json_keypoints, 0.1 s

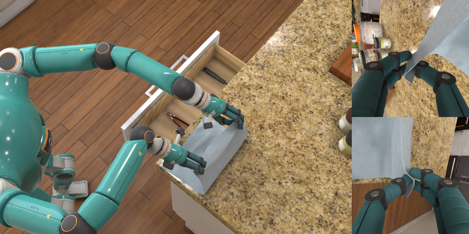R 673 -172 368, 69 -21 -69, 62 -33 71, 0, tips 0 -5 146, 12 6 147, -12 6 148. L 819 -25 354, 75 -30 -59, -57 15 -81, 0, tips 0 5 147, 12 -6 148, -12 -4 148. Camera 581 -570 1591, 3 43 -90, 100 -8 -1
{"right": {"points": [590.6, -146.3, 451.4, 667.0, -168.5, 361.0, 679.4, -175.1, 375.3], "thumb": [0.0, -4.5, 146.5], "index": [11.5, 6.3, 147.3], "middle": [-11.5, 6.1, 148.0]}, "left": {"points": [729.1, 10.8, 424.2, 813.5, -24.0, 345.5, 824.9, -26.9, 361.7], "thumb": [0.0, 5.0, 146.8], "index": [11.5, -5.9, 147.5], "middle": [-11.5, -4.4, 148.0]}}

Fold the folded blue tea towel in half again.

{"right": {"points": [590.4, -146.3, 451.7, 666.8, -168.4, 361.2, 679.3, -175.1, 375.7], "thumb": [0.0, 8.7, 139.7], "index": [11.5, -4.4, 142.4], "middle": [-11.5, -6.0, 142.8]}, "left": {"points": [729.1, 10.8, 424.2, 813.5, -24.0, 345.6, 824.9, -26.9, 361.7], "thumb": [0.0, -20.8, 131.4], "index": [11.5, 14.0, 136.8], "middle": [-11.5, 16.9, 136.7]}}
